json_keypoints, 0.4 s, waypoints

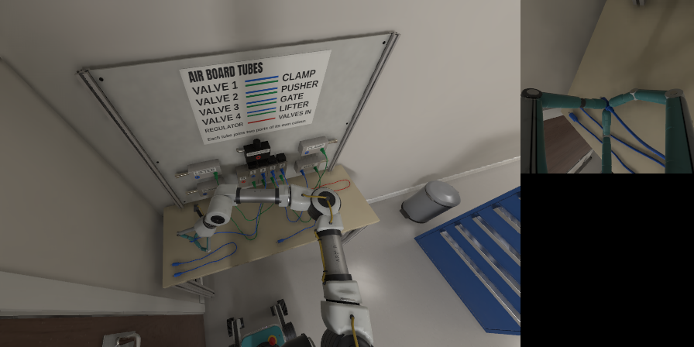R 545 187 26, 5 55 -84, -6 -83 -55, 8, tips 0 -9 166, 11 4 166, -11 5 166. Base. Head -16 53. Camera 221 -25 863, 57 -17 -80, -28 -96 0
{"arm": {"points": [538.9, 121.0, 126.7, 545.8, 198.6, 34.2, 544.0, 174.9, 18.6], "thumb": [0.0, -8.6, 165.7], "index": [10.5, 4.1, 166.3], "middle": [-10.9, 4.9, 166.3]}, "base": [0.0, 0.0, 0.000], "head": [-0.287, 0.930]}

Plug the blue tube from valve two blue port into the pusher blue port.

{"arm": {"points": [512.7, 113.0, 156.8, 564.8, 177.0, 69.0, 557.1, 163.2, 56.7], "thumb": [0.0, -7.5, 165.6], "index": [-0.2, 2.3, 160.5], "middle": [0.2, 1.9, 161.2]}, "base": [0.0, -0.1, 0.000], "head": [-0.288, 0.931]}
